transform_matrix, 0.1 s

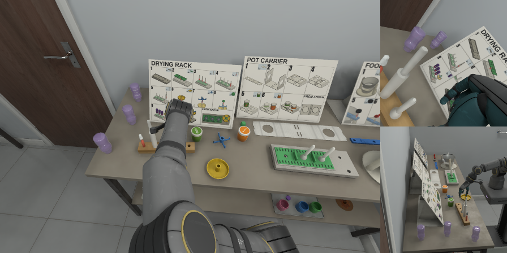R 436 271 158, 0 0 -100, 94 33 0, 25, tips 13 13 104, 13 66 105, 5 37 62. Base. Head 5 50. Camera 16 166 679, 64 6 -77, 9 -100 0
matrix: -0.333 0.943 0.000 0.436 0.943 0.333 0.001 0.271 0.000 0.001 -1.000 0.158; gripper: 0.025; thumb: 0.013 0.013 0.104; index: 0.013 0.066 0.105; middle: 0.005 0.037 0.062
base: 0.000 0.000 0.000
head: 0.087 0.873

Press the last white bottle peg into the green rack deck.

matrix: -0.341 0.940 0.001 0.437 0.940 0.341 -0.001 0.299 -0.001 0.001 -1.000 0.146
base: 0.000 0.000 0.001
head: 0.087 0.874
